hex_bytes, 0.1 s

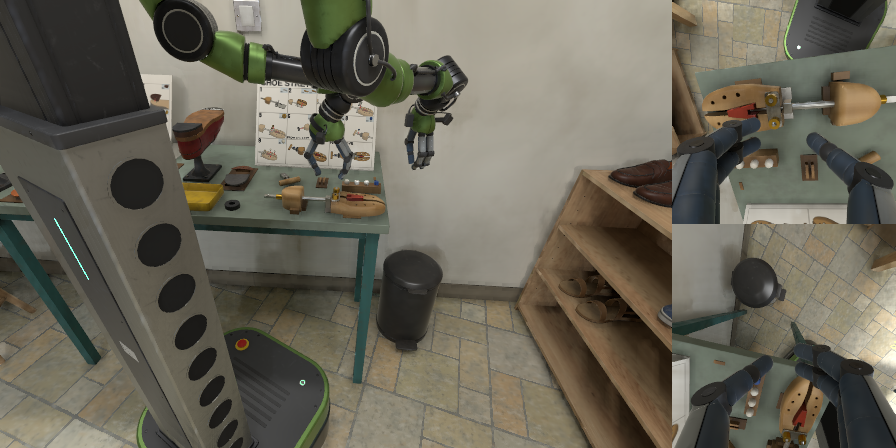R 230 348 840, 1 100 0, 28 -1 -96, 23, tips 0 -21 146, 12 19 146, -12 19 146. L -9 359 789, 7 100 -2, -96 8 27, 49, tips 0 33 145, 12 -34 147, -12 -32 146. Base. Camera 1265, 1 56 83, 100 -2 0

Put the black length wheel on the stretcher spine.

800800800800800800D2380080080080080080080080080080F8388048267C87CB962800800800800800800800800800800800800
